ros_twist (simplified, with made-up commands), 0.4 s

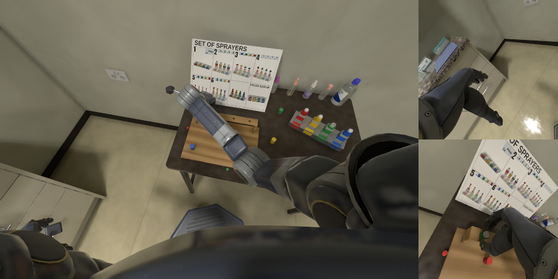R 587 -90 110, 0 0 -100, 78 -62 0, 35, tips 15 22 124, 24 72 125, 7 72 125, -10 40 66, -21 39 60. L 180 431 164, 0 0 -100, -77 -64 0, 96, tips 15 12 123, 21 -106 124, 4 -106 125, -13 -107 122, -28 -104 102. Base. Camera 96 -13 744, 46 -10 -88, -21 -98 0

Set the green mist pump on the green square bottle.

right_twist: {linear: {x: 0.000, y: -0.001, z: -0.016}, angular: {x: 0.00, y: 0.00, z: 0.00}}
right_gripper: {position: 0.012}
right_thumb: {thumb_x: 0.002, thumb_y: 0.027, thumb_z: 0.000}
right_index: {index_x: 0.000, index_y: -0.030, index_z: 0.000}
right_middle: {middle_x: 0.000, middle_y: -0.028, middle_z: -0.001}
right_ring: {ring_x: 0.000, ring_y: 0.000, ring_z: 0.000}
right_little: {little_x: 0.000, little_y: 0.000, little_z: 0.000}
left_twist: {linear: {x: 0.000, y: 0.000, z: 0.000}, angular: {x: 0.00, y: 0.00, z: 0.00}}
left_gripper: {position: 0.096}
left_thumb: {thumb_x: 0.000, thumb_y: 0.000, thumb_z: 0.000}
left_index: {index_x: 0.000, index_y: 0.000, index_z: 0.000}
left_middle: {middle_x: 0.000, middle_y: 0.000, middle_z: 0.000}
left_ring: {ring_x: 0.000, ring_y: 0.000, ring_z: 0.000}
left_little: {little_x: 0.000, little_y: 0.000, little_z: 0.000}
cmd_vel: {linear: {x: 0.000, y: 0.000}, angular: {z: 0.000}}
